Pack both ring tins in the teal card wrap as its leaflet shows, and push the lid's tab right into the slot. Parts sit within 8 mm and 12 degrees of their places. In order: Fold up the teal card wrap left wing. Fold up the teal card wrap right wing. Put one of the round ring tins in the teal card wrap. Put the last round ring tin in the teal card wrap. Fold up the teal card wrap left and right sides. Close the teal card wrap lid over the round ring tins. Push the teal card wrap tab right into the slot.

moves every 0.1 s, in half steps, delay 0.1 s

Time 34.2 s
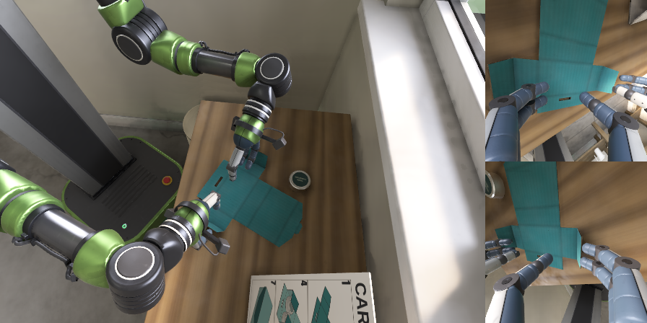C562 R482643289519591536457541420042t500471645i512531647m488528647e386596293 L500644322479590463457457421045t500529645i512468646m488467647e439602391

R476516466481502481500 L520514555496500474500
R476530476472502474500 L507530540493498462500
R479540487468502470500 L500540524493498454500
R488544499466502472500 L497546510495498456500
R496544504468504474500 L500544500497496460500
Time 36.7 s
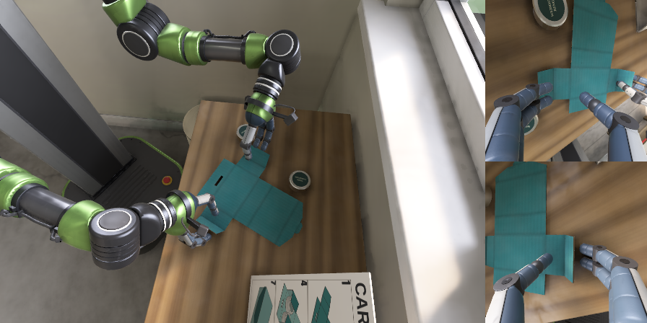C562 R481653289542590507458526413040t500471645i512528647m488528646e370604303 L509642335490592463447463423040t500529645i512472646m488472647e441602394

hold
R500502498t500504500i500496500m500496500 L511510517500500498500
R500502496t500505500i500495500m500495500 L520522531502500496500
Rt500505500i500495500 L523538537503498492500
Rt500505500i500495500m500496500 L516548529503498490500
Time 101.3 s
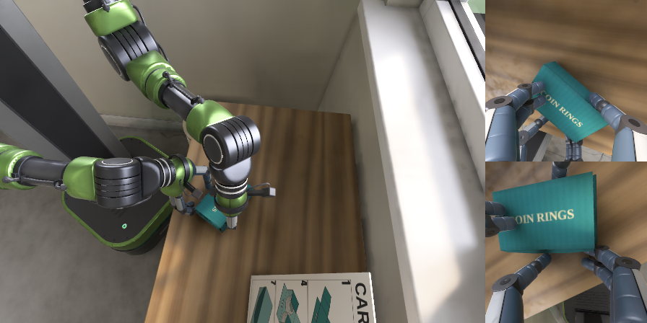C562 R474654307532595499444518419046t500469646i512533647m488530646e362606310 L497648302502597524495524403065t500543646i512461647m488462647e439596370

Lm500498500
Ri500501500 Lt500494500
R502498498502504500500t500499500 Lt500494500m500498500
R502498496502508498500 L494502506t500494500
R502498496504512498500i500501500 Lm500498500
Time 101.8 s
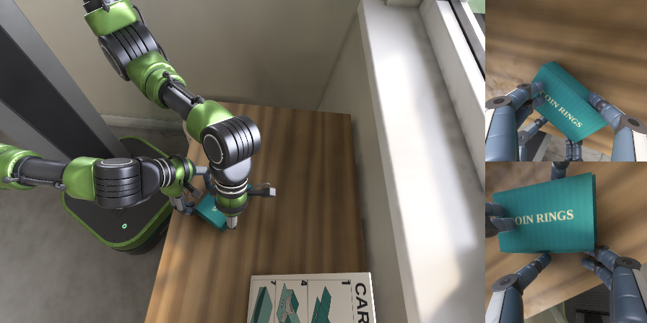C562 R475654307532595499444518419046t500469646i512532647m488530646e362606310 L497648302502597524495524403065t500542646i512460647m488461646e439596370

R502498496504514496500i500501500 Lt500494500
R504498496502514498500i500501500
R504496498500512498500
R504496498500510498500 Lm500499501
hold
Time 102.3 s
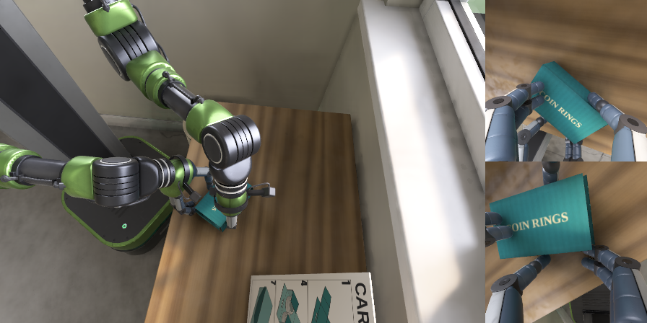C562 R475654307533594498437520425046t500468646i512531646m488531646e360606310 L497648302502597524495524403066t500542646i512459647m488460646e439597370

Lm500499501
Rt500501500i500501501
Lt500495499
hold
Ri500501500
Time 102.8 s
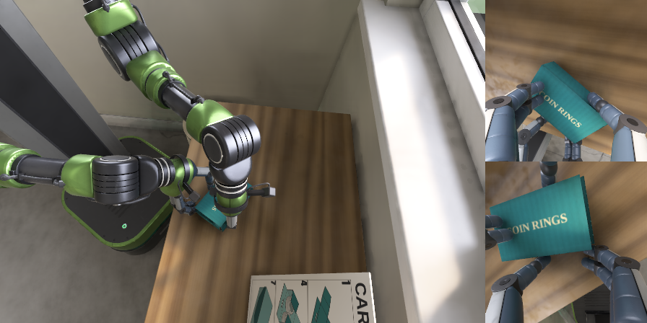C562 R475653307533594497436520426046t500468646i512531647m488531646e360606311 L497648302502597524495524403065t500541646i512459647m488459647e439597370

Ri500500499 L494502504m500501500
R502498498498504500500 L494504504
R502500498496508502500 L494506504t500496500
R504500498492512507500 L494510504
R506502496491512509500 L494512506
R506502498491512509500 L494512506
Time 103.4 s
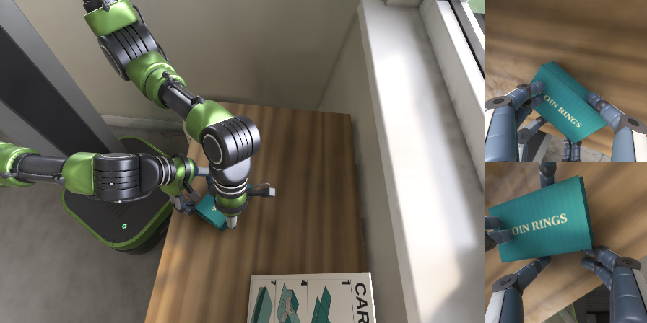C562 R475654307532595495433518428046t500468646i512531646m488531646e360606311 L497648302502597524494524403065t500541645i512459647m488459647e439596370

R506502498492512507500i500500501 L494512506m500501500
R506502496494510504500
Ri500499500 Lm500501500
hold
Rt500499500
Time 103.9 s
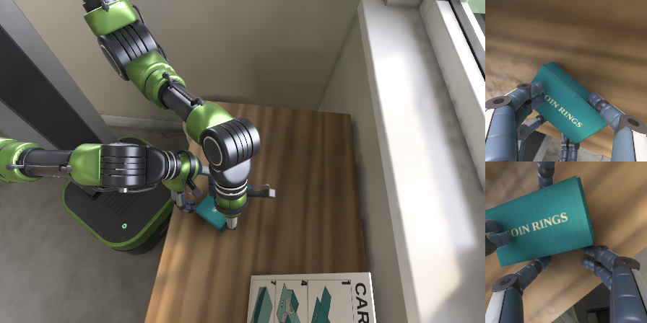C562 R476654307527596489428512431045t500469645i512531647m488531646e362606311 L497649302502597524494524403066t500542646i512460646m488459647e439596370

Lm500501500
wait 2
R500500496500502498500
R498500498500498498500t500499501
R494498500502496496500 Lm500502500
R492498503504496496500t500499501
hold
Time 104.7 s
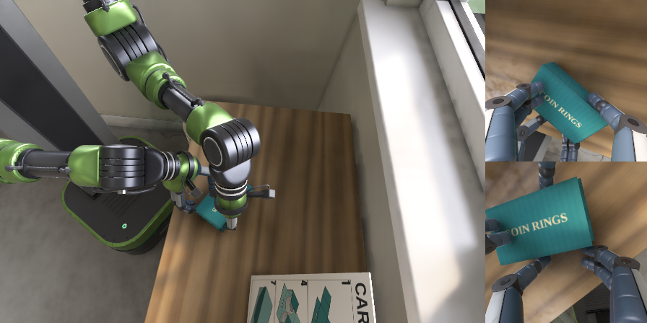C562 R475654307528595490430513430045t500468646i512530646m488531646e362606311 L497649302502597524494525403066t500541645i512459646m488459646e439596370

L494508506
hold
Lm500503500
Rt500500499 Lt500497500
R498498502498500498500
R479494519483496489500 L498504504t500498500m500504500
R457488543464490476500t500501500 L502496502
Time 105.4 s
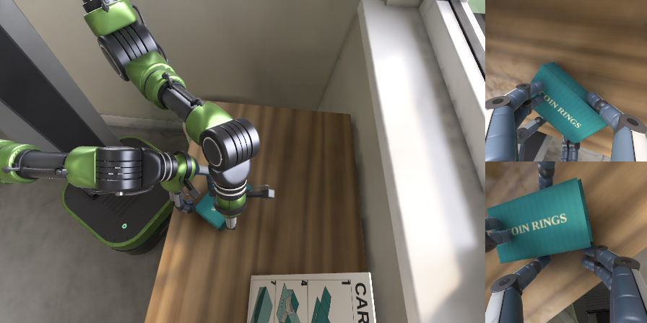C562 R475654308530595490431515430046t500468645i512530646m488531646e360606311 L496649302502597525494525403065t500540646i512459646m488458646e439596370

R444472564450486465500 L504468500i500501501
R449454574443484460500 L506432500t500499500m500504500
R466446564447486463500 L515416513t500501500m500500501
R483452551458488471500 L524424534t500503500m500498500
R494468530473494480500 L536446556i500500499
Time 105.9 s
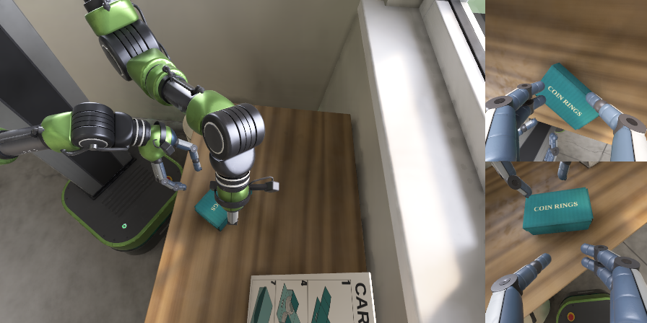C562 R466646319552577464440503420045t500469645i512530646m488531646e342607312 L498639303502597524494524403062t500539646i512460647m488461647e440596369

R499484516 L543462569
L545476577
L545484579
L539490570
R498498500 L530494556
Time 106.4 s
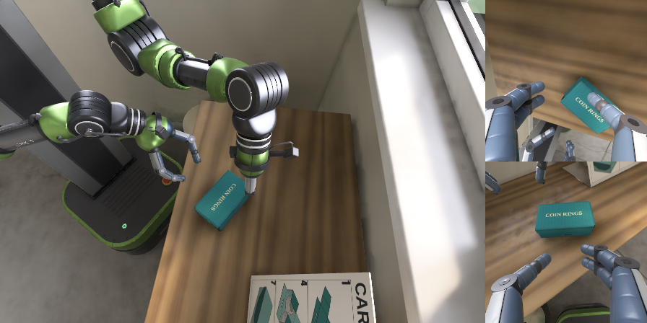C562 R466643322558570458441500419045t500469645i512530646m488531646e340607311 L507632318501597523493523403065t500541645i512460646m488460646e443596374

L518496535
hold
hold
hold
hold
hold
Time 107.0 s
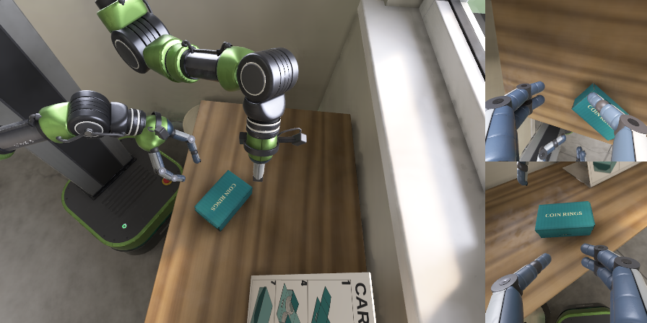C562 R466643322558570458441500419045t500469645i512530646m488531646e340607311 L511632323501597524493524403065t500541645i512460646m488460646e444597377

hold
hold
R496498500
hold
hold
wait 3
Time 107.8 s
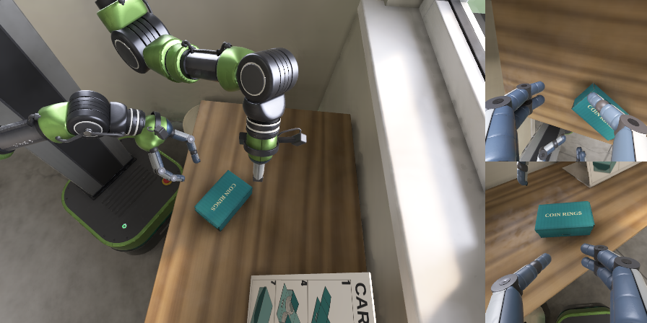C562 R466643322558570458441500419045t500469645i512530646m488531646e339607311 L511632323501597524493524403065t500541645i512460646m488460646e444597377

hold
hold
hold
hold
hold
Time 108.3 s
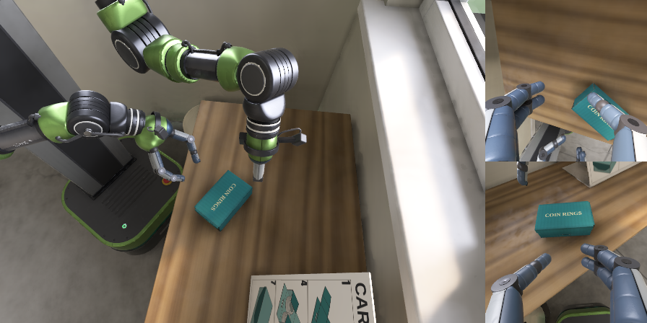C562 R466643322558570458441500419045t500469645i512530646m488531646e339607311 L511632323501597524493524403065t500541645i512460646m488460646e444597377

done
